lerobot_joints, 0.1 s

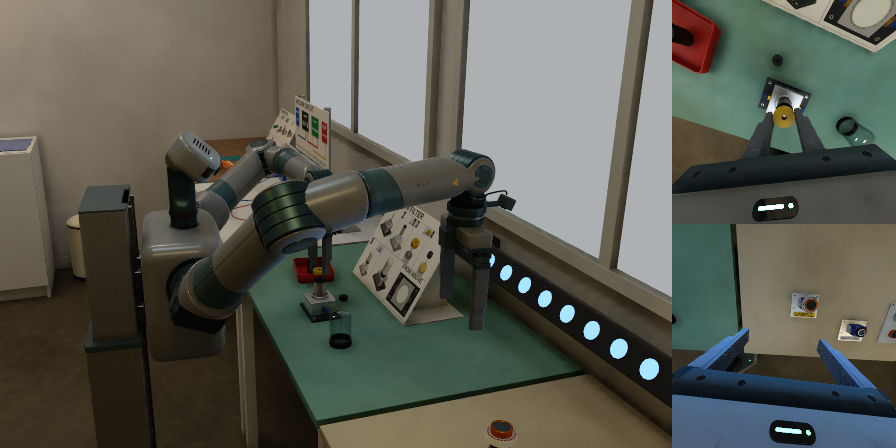R joints -21 133 28 85 129 -93 15, 540 -480 338, 0 0 -100, 0 -100 0, 128. L joints 117 55 -102 133 -72 87 110, 430 255 137, 0 0 -100, 56 -83 0, 39. Torso joints 552. Base. Camera 38 -1575 890, 22 92 -31, 97 -23 0
{"right_j1.pos": -21.2, "right_j2.pos": 132.9, "right_j3.pos": 28.2, "right_j4.pos": 85.2, "right_j5.pos": 129.3, "right_j6.pos": -93.2, "right_j7.pos": 15.1, "right_grip.pos": 100, "left_j1.pos": 116.8, "left_j2.pos": 55.2, "left_j3.pos": -102.1, "left_j4.pos": 133.1, "left_j5.pos": -72.2, "left_j6.pos": 87.4, "left_j7.pos": 110.0, "left_grip.pos": 30, "t1.pos": 551.5, "forward.pos": 0.0, "left.pos": 0.0, "turn_left.pos": 0.0}

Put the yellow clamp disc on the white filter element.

{"right_j1.pos": -21.2, "right_j2.pos": 132.9, "right_j3.pos": 28.2, "right_j4.pos": 85.2, "right_j5.pos": 129.3, "right_j6.pos": -93.2, "right_j7.pos": 15.1, "right_grip.pos": 100, "left_j1.pos": 115.7, "left_j2.pos": 55.3, "left_j3.pos": -103.1, "left_j4.pos": 133.9, "left_j5.pos": -74.1, "left_j6.pos": 86.2, "left_j7.pos": 110.6, "left_grip.pos": 23, "t1.pos": 551.4, "forward.pos": 0.0, "left.pos": -0.1, "turn_left.pos": 0.0}
